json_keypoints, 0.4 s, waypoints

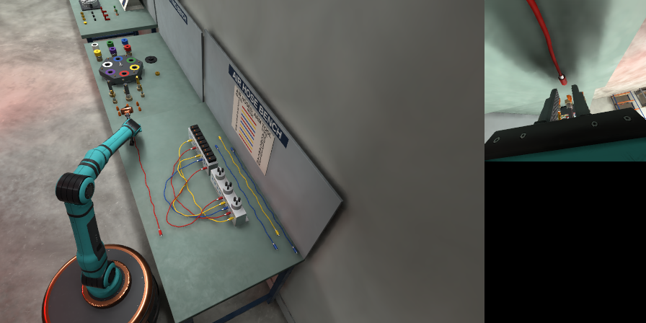R 594 611 41, 18 65 -74, -96 27 0, 26. Base. Camera 204 -811 1450, 45 45 -77, 78 -62 9
{"arm": {"points": [572.4, 533.5, 129.8, 615.7, 604.9, 40.6, 571.8, 617.2, 40.8]}, "base": [0.0, 0.0, 0.000]}

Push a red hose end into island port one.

{"arm": {"points": [571.5, 533.0, 107.6, 615.4, 604.2, 18.6, 571.5, 616.4, 18.4]}, "base": [-0.1, 0.0, 0.000]}
